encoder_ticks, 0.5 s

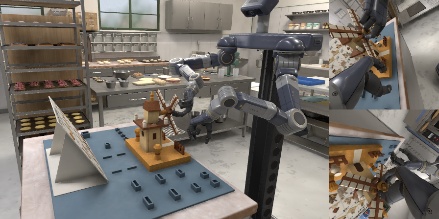R joints 32 77 -104 105 12 -43 -34, 565 -3 1112, 98 -2 -18, -8 87 -49, 25, tips 16 29 123, 24 69 125, 6 68 124, -10 40 64, -21 40 57. L joints 44 48 -56 83 67 -83 -46, 524 170 1020, 0 0 -100, -42 91 0, 45, tips 15 -17 124, 24 -76 125, 6 -77 126, -10 -40 66, -21 -39 59. Torso joints 707. Base. Camera 1132 979 1448, -45 -85 -28, -88 47 1
2415,2924,866,3248,2186,1561,1664,25,16,29,123,24,69,125,6,68,124,-10,40,64,-21,40,57,2549,2591,1407,2991,2816,1104,1530,45,15,-17,124,24,-76,125,6,-77,126,-10,-40,66,-21,-39,59,707,0,0,2048

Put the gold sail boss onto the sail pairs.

2412,2927,868,3246,2190,1561,1664,10,17,52,115,22,55,121,6,57,121,-10,40,59,-21,40,54,2549,2592,1407,2990,2816,1104,1530,45,15,-17,124,24,-77,125,6,-77,126,-10,-40,66,-21,-39,59,707,0,0,2048
